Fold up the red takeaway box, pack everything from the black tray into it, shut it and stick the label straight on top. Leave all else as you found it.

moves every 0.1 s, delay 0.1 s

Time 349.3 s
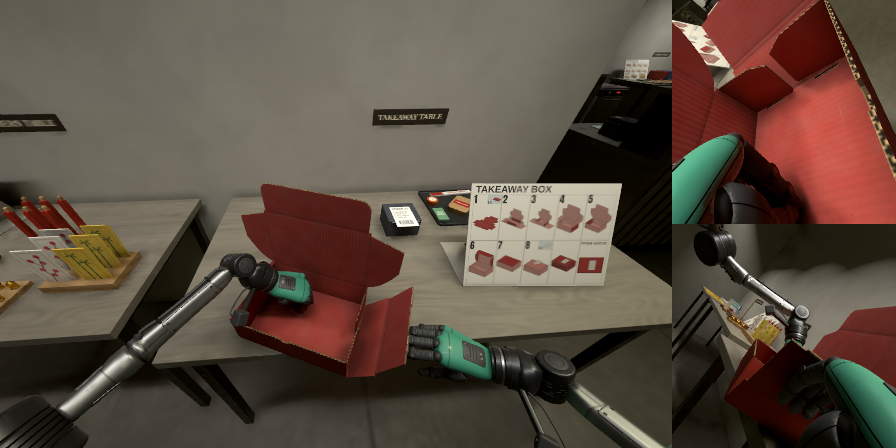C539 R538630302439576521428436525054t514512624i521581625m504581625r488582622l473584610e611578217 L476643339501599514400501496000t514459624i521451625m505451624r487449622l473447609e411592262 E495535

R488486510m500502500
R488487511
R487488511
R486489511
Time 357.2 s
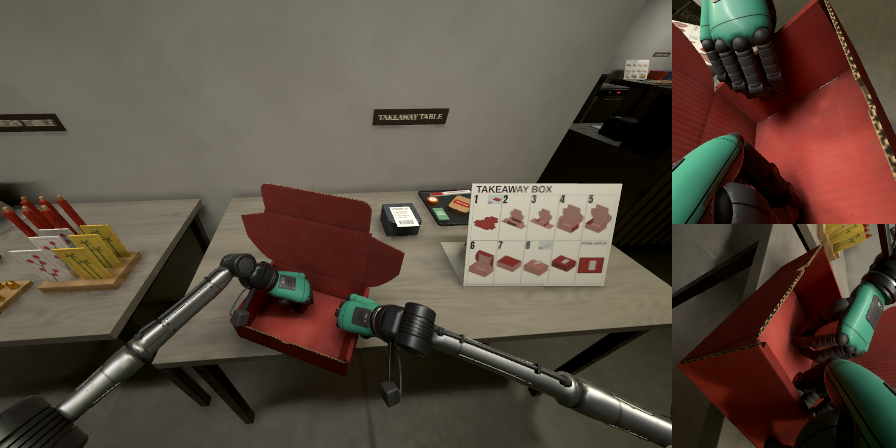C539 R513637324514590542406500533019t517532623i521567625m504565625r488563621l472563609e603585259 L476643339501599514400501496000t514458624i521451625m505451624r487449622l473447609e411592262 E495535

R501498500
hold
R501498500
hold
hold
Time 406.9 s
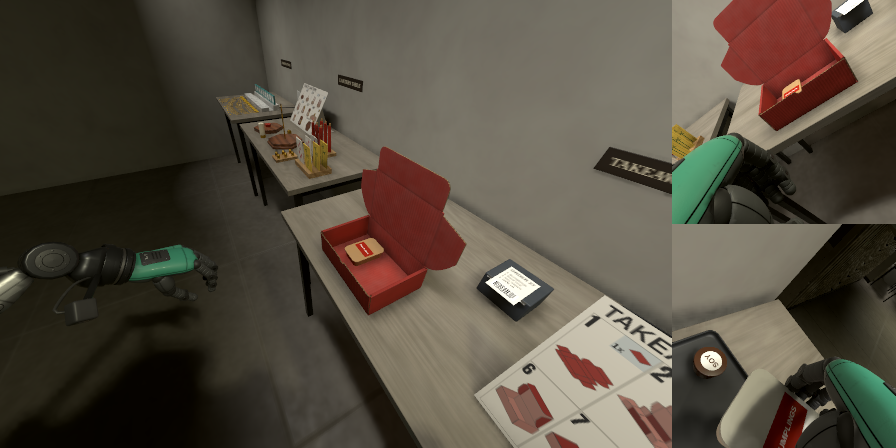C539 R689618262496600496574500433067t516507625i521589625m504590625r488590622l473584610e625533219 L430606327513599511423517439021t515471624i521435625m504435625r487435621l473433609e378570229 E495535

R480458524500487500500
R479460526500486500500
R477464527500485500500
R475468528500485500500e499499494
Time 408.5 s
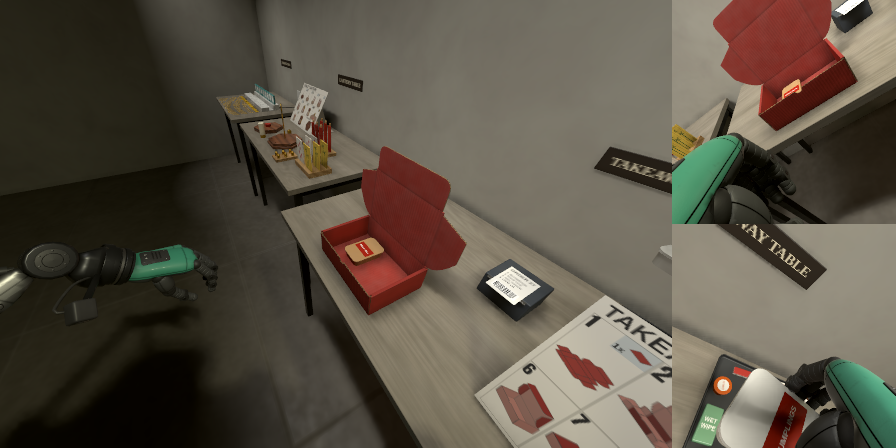C539 R637568310502600495596500527067t516507625i521589625m504590625r488590622l473585610e626530222 L430606326513599511423517439021t515471624i521435625m504435625r487435621l473433609e378569229 E495535

R459487518501482501500
R458487517501482500500
R457488515500482500500
R457490513500482501500
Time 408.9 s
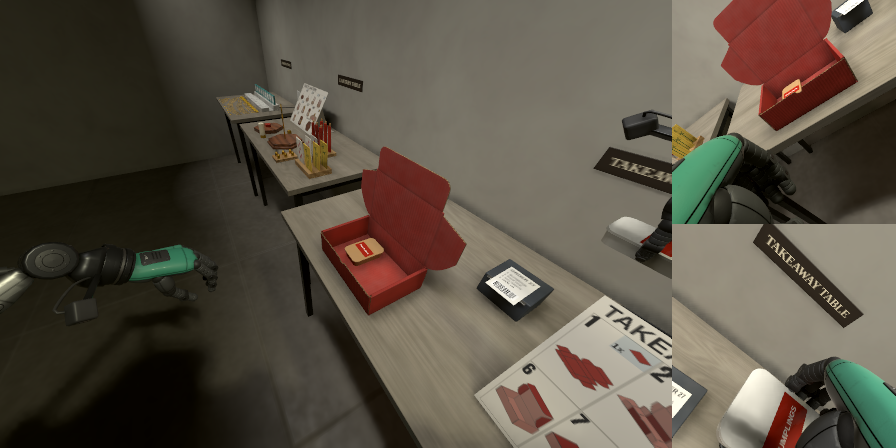C539 R619562318503600496585499552067t516507625i521589625m504590625r488590622l473585610e627531230 L430606327513599511423517439021t515471624i521435625m504435625r487435621l473433609e378570229 E495535

R458491510500482501500
R458491508500482500500
R457493506500482500500
R454494504500482501500
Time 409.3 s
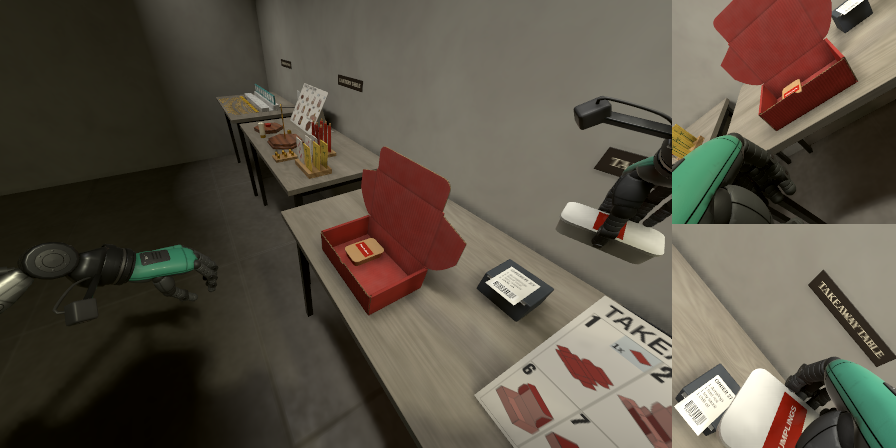C539 R601559323504600496568500573067t516507625i521589625m504590625r488590622l473585610e627533238 L430606327513599511423517439021t515471624i521435625m504435625r487435621l473433609e378570229 E495535

R454497501500482501500
R455500499500482500500
R455503500500482500500
R455504503500482501500e496501522
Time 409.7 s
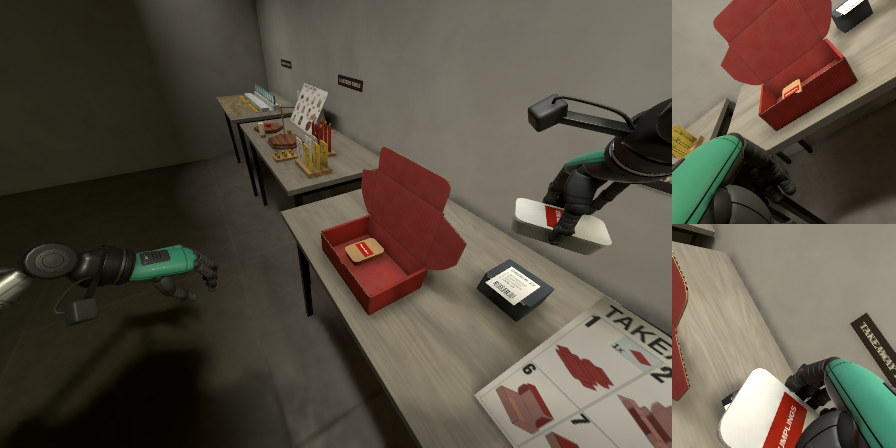C539 R581558323505600498545500589067t516507625i521589625m504590625r488590622l473585610e626534246 L430606327513599511423517439021t515471624i521435625m504435625r487435621l473433609e378570229 E495535

R457505505500482501500
R459506507500482501500
R459510510500482500500e491505528
R460511514500482500500
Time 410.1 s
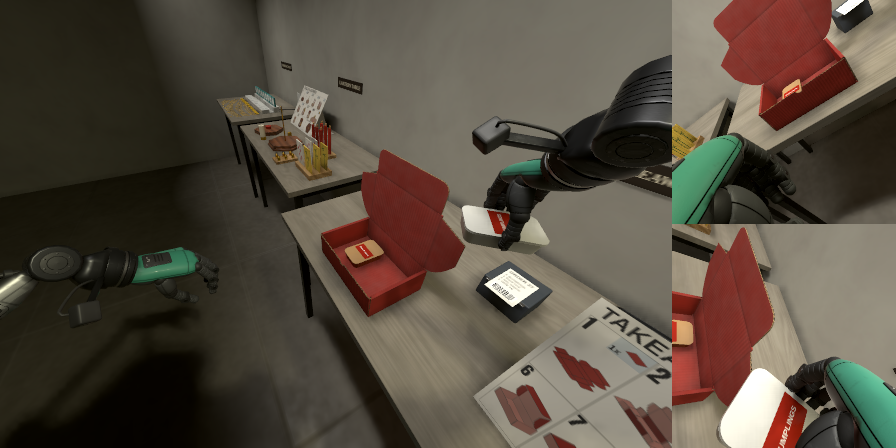C539 R564562326505600499523500597067t516507625i521589625m504590625r488590622l473586610e624537255 L430608327513599511423517438021t515471624i521435625m504435625r487435621l473433609e378570230 E495535

R461514518501482501500
R462517521500482501500
R466519527500483500500e485509528
R470521532501484500500
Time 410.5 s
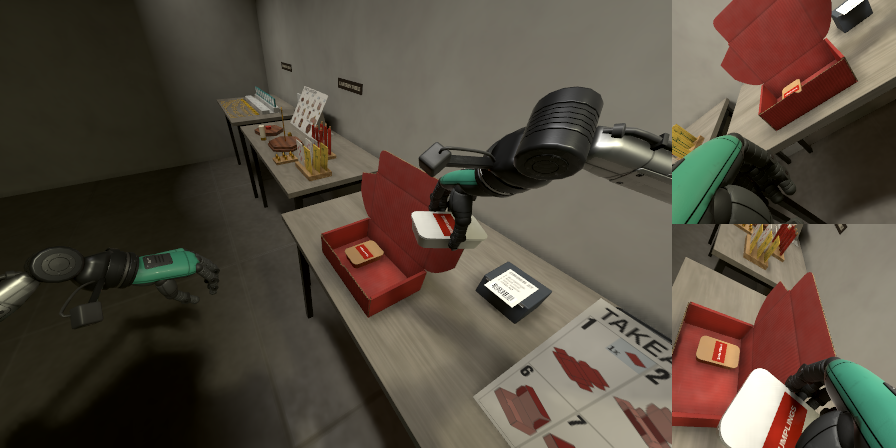C539 R545569335505600500492501600067t516507625i521589625m504590625r488590622l473586610e616541272 L430608327513599511423517438021t515471624i521435625m504435625r487435621l473433609e378571230 E495535

R474525534501485501500t499520498m501494499r499496500l500501499
R477529533501486501500
R482534530501488501500
R487537528501489501500
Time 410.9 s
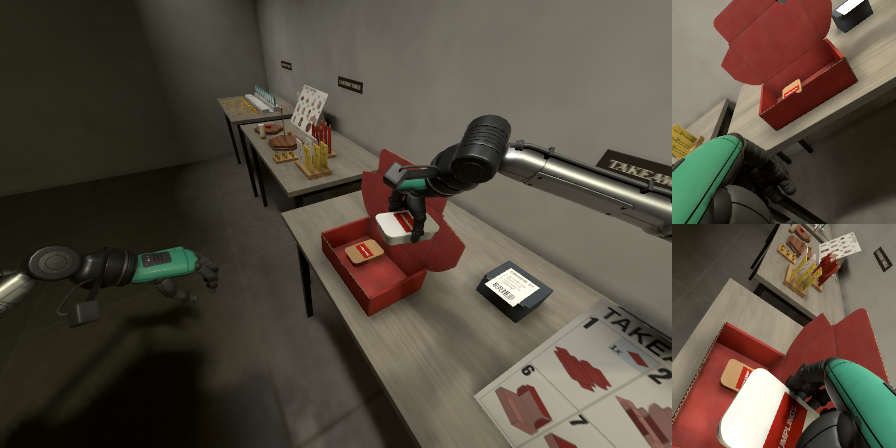C539 R534581350505600501470501595067t516507625i521589625m504589625r487590622l474584611e609547281 L430607327513599511423517439021t515471624i521435625m504435625r487435621l473433609e378570229 E495535

R492541526501490500500
R496544524501492500500e491513507
R500546520501494501500
R503545515501496501500
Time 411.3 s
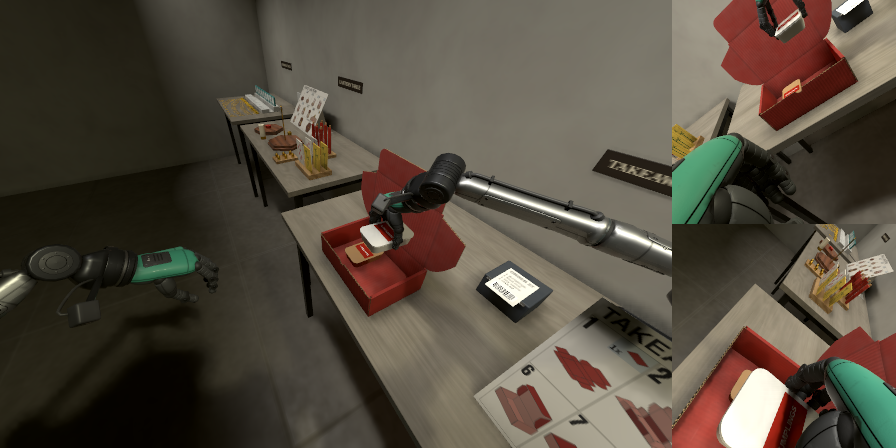C539 R530599360505600502457501590067t516507624i521589625m505589625r487590622l474584611e605553284 L430607327513599511423517439021t515471624i521435625m504435625r487435621l473433609e378570229 E495535

R504537510501498500500
R504526507501499500500
R503512504
R502503502
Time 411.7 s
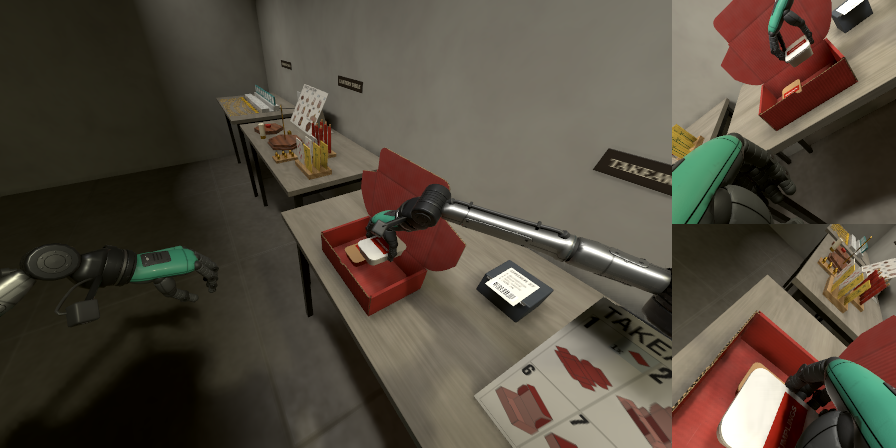C539 R531613364504600502453500588067t516507624i521589625m505589625r487590622l474584611e603557284 L430607327513599511423517439021t515471624i521435625m504435625r487435621l473433609e378570229 E495535

R501499500500500500500
hold
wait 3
R501499500
hold
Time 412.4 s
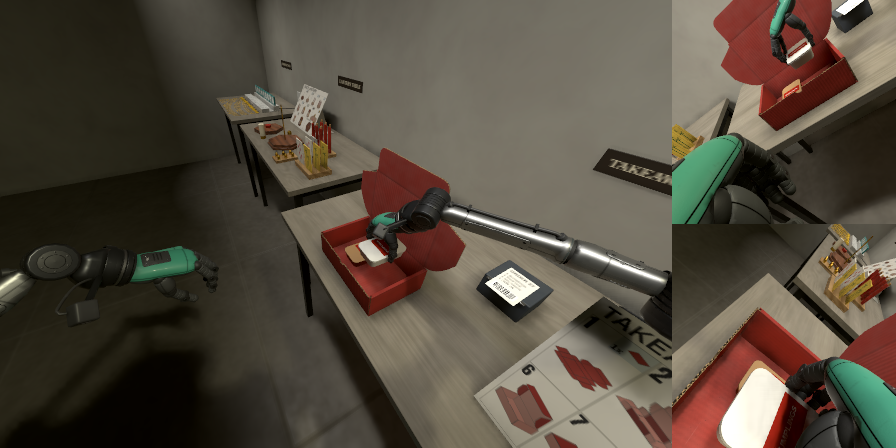C539 R531613365504600502453500588067t516507624i521589625m505589625r487590622l474584611e603557284 L430607327513599511423517439021t515471624i521435625m504435625r487435621l473433609e378570229 E495535

hold
R500499500
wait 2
Rr501495500l498503499e500495502
Re501488503
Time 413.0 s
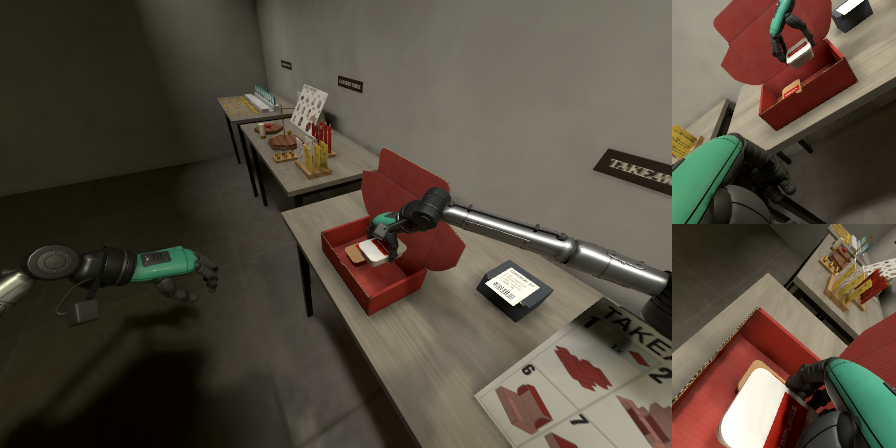C539 R532613365504600502453500588067t516507624i521589625m505589625r487590622l474584611e603557284 L430607327513599511423517439021t515471624i521435625m504435625r487435621l473433609e378570229 E495535

Re501485504
Re501485504
hold
hold
